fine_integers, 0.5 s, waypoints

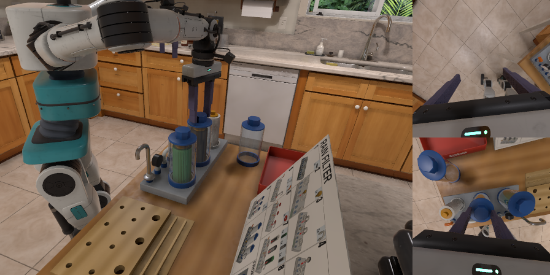R 433 -296 202, 0 1 -100, -86 -50 0, 57. L 460 252 295, 0 0 -100, 21 -98 0, 128. Base. Camera 163 -1021 536, 33 82 -47, 93 -35 5
43337,-29602,20158,-27199,15653,80,5705,45982,25206,29498,31213,3291,57,12800,0,0,0

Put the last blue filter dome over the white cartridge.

43381,-29580,22005,-27289,15504,73,6163,45985,25202,29501,31213,3290,57,12800,-30,-1,-4
